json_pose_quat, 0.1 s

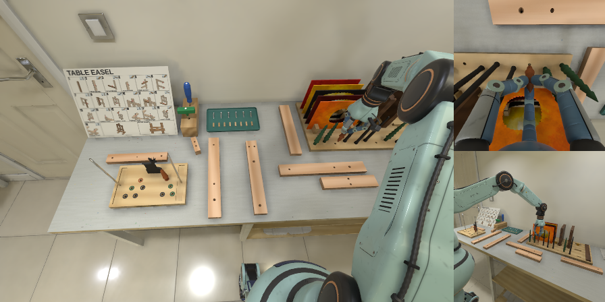R 570 -255 122, 0 0 -100, 42 91 0, 8, tips 0 -10 146, 11 6 146, -12 6 146. Base. Camera 41 213 742, 54 3 -84, 5 -100 0
{"arm": {"position": [0.570, -0.255, 0.122], "rotation": [0.002, -0.215, -0.977, 0.001], "gripper": 0.008, "thumb": [0.000, -0.010, 0.146], "index": [0.011, 0.006, 0.146], "middle": [-0.012, 0.006, 0.146]}, "base": [0.000, 0.000, 0.000]}

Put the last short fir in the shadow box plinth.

{"arm": {"position": [0.550, -0.253, 0.137], "gripper": 0.000, "thumb": [0.000, 0.004, 0.138], "index": [-0.008, -0.005, 0.133], "middle": [0.007, -0.004, 0.133]}}
